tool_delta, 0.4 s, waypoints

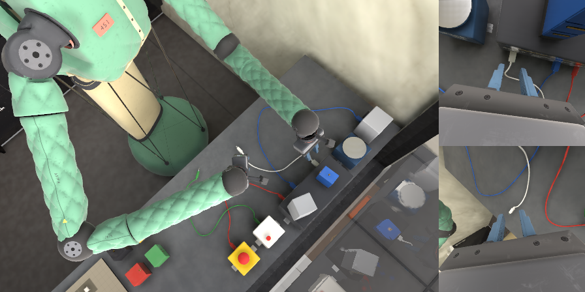R -11 1177 311, 19 85 49, 2 49 -87, 31. L 238 1236 361, 24 94 -24, -72 0 -69, 33. Base. Camera 1336, -9 95 31, 100 9 0

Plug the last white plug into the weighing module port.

R486486520497475458500 L501500499500500500500
